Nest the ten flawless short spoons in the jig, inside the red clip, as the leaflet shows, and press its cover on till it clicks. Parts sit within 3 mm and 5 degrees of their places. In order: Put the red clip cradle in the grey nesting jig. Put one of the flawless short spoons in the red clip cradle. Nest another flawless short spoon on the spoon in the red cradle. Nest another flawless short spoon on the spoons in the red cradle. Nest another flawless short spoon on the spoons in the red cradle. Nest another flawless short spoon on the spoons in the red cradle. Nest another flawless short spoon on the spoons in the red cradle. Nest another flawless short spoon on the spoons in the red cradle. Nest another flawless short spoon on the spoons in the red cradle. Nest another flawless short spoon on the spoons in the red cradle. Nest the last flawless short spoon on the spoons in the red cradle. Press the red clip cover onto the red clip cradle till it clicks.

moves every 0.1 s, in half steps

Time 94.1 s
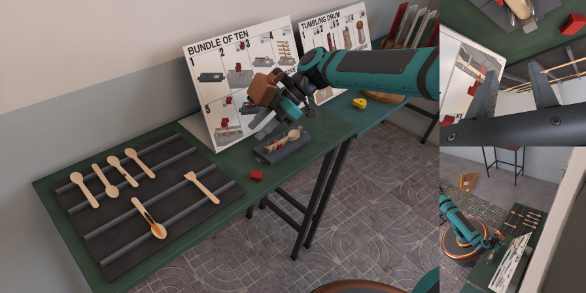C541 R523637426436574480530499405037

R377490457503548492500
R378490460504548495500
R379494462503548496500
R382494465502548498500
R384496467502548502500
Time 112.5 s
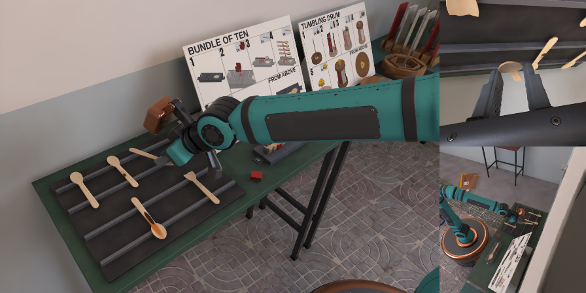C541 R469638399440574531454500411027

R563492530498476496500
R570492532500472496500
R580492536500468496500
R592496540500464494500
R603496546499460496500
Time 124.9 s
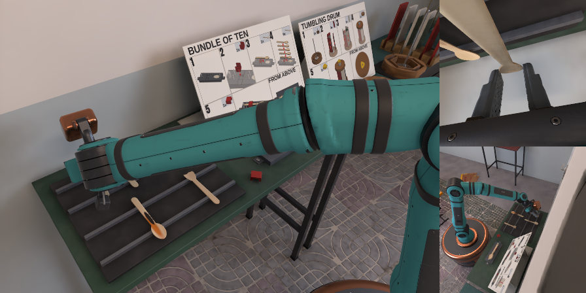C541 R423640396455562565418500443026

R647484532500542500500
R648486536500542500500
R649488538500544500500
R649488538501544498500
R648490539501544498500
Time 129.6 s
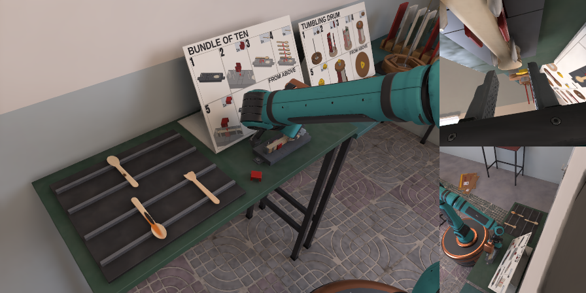C541 R560645444559561552434500575038

R501482498
R498474496500498500500
R489470482500492500500
R475470462499482502500
R457472437499472501500
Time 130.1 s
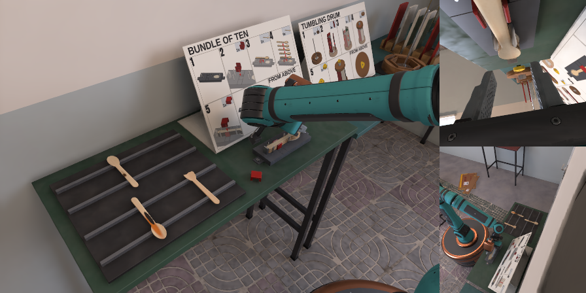C541 R558640441557561554431500573043

R444474417499464501500
R434478406499458501500
R430484401497454503500
R428492399497454502500
R428498399497454502500
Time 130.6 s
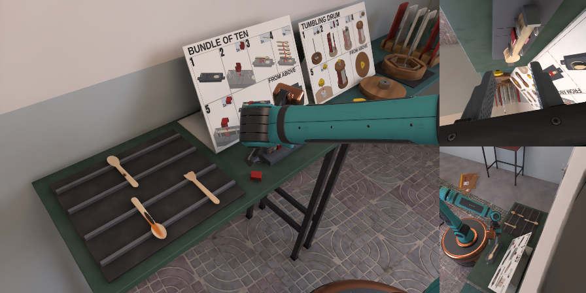C541 R545636423539562568413500549043

R428508398497454502500
R429514399496454502500
R434520406496458502500
R443520418497464503500
R459516440497474503500
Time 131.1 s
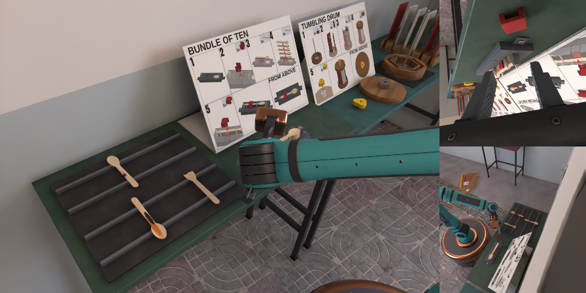C541 R531639402516564575402500521043

R476510462498482502500
R489506482
hold
hold
hold
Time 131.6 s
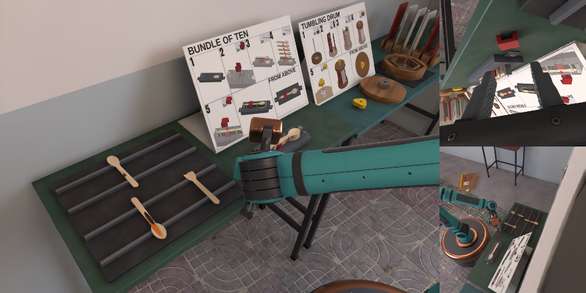C541 R527641398510564576401500513043

R501504506
R502512514
R503526522
R503536526
R505540524500500498500
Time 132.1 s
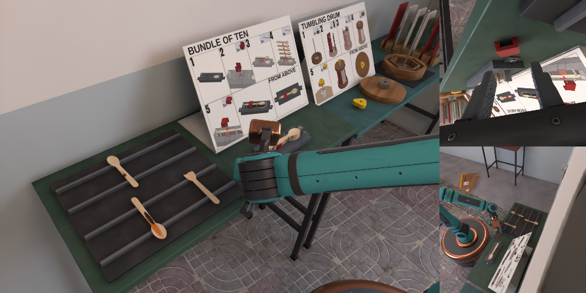C541 R527646402510564576401500513043

R505540520
R504532512
R502524504
R502514500
hold
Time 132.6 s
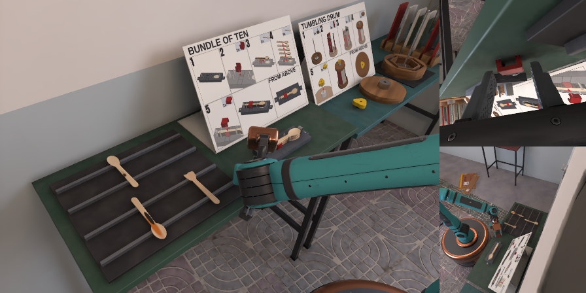C541 R528652404510564576401501513043

hold
hold
R500498500500500500475
hold
hold
hold
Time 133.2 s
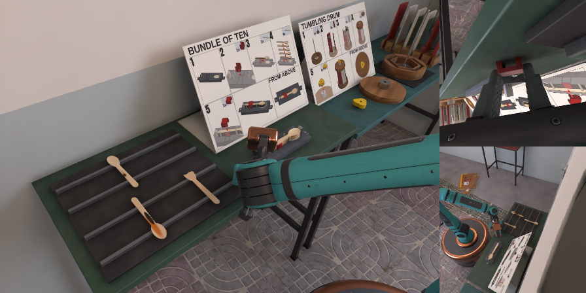C541 R528652404510564576401501513027

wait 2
R502488498
R502476498
R502452500
R504434501500502502500
R509432511500508502500
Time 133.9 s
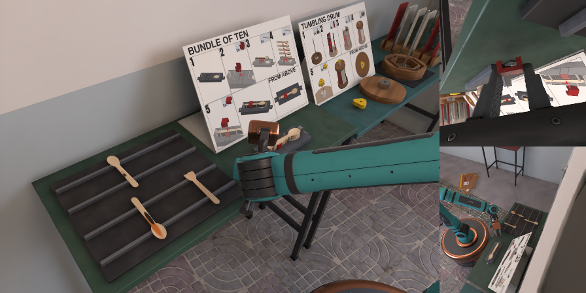C541 R528646404510565576401500513027

R517442520500516500500
R525462537500528500500
R532476547500538500500
R538486555502544500500
R539490558502546499500
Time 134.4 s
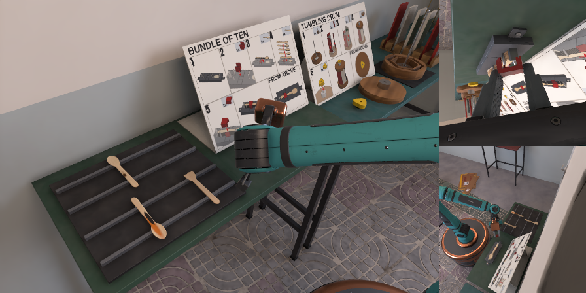C541 R532638410522565573404500529027

R541494558501546497500
R540498559501548497500
R540504558501548497500
R539508558502546499500
R538510552500542500500
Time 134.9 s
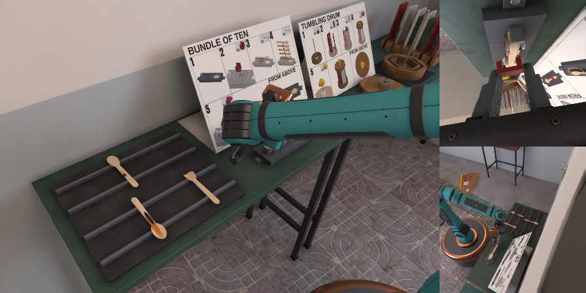C541 R541638424548565560422500562027

R533512545500538500500
R524508532500528500500
R516506521
R509502508501508499500
hold
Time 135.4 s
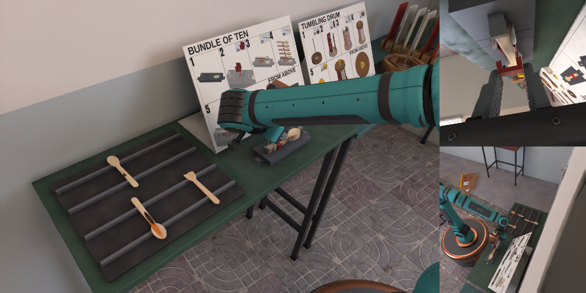C541 R545640431558565550434500575027

hold
hold
R502500501
R502504501
R503510500
R501516498
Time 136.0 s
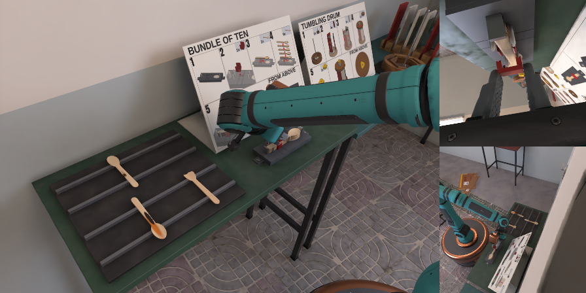C541 R546641431558564550435500576027

R501518498
R501516498
R501512498
R501510498
R501508498
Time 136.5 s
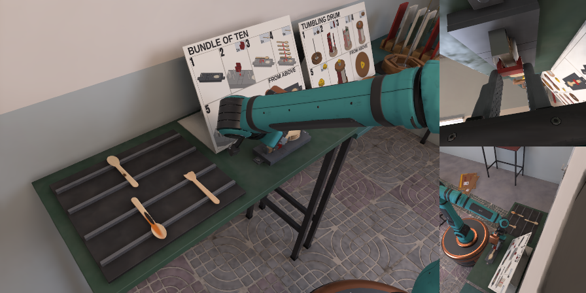C541 R546644431558564550435500576027

R503508500
R503506500
R501506498
R501506498
R501506498
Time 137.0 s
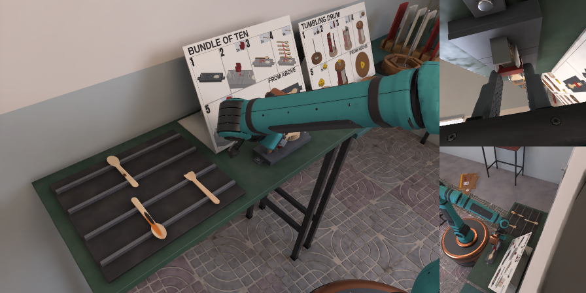C541 R546646431559564550435500576027

R501506498499500502500
hold
hold
R503500500
R503496500499500502523
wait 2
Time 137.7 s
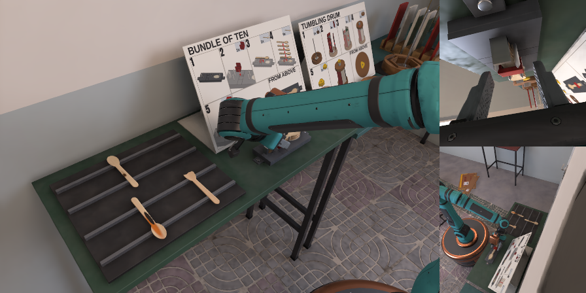C541 R546646431558564549435500576050

hold
R501496498
R500492500
R500484500
R501470498
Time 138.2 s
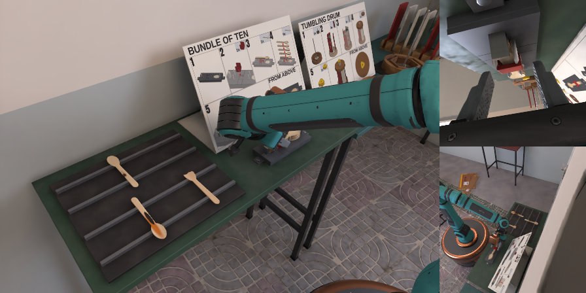C541 R546645431558565549435500576050

R501456496
R498446487
R491442477
R483436462
R479434448
